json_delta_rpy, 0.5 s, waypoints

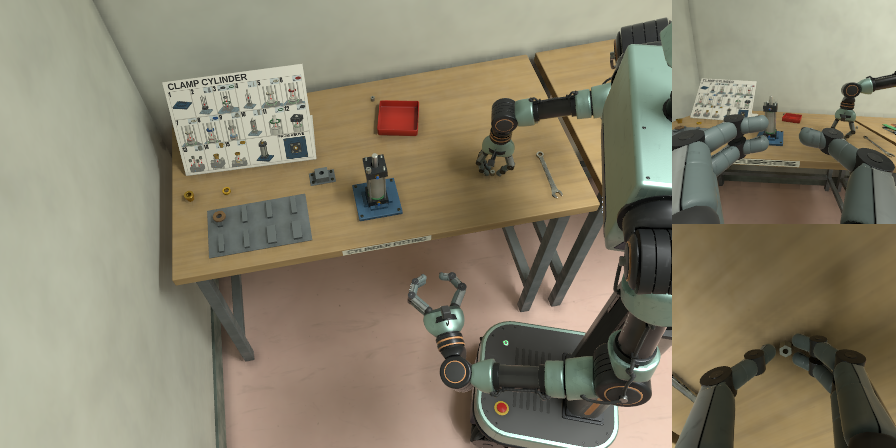R 289 -398 871, -1 1 -100, 99 -17 -1, 18, tips 0 -18 146, 12 17 147, -12 17 147. L 422 94 1081, 37 -92 11, -93 -37 0, 29, tips 0 24 129, 12 -23 131, -12 -23 131. Base. Camera 395 754 2317, 19 -52 -84, -97 -21 -9

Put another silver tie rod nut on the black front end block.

{"right": {"position": {"x": 0.1, "y": 0.4, "z": -1.4}, "grip": 0.05, "thumb": {"thumb_x": 0.0, "thumb_y": 4.7, "thumb_z": -1.7}, "index": {"index_x": 0.0, "index_y": -4.3, "index_z": -0.7}, "middle": {"middle_x": 0.0, "middle_y": -3.0, "middle_z": -0.9}}, "left": {"thumb": {"thumb_x": 0.0, "thumb_y": 0.1, "thumb_z": 0.0}, "index": {"index_x": 0.0, "index_y": 0.6, "index_z": 0.2}, "middle": {"middle_x": 0.0, "middle_y": 0.1, "middle_z": -0.4}}, "base": {"forward": -0.1, "left": 0.0, "turn_left": 0.0}}
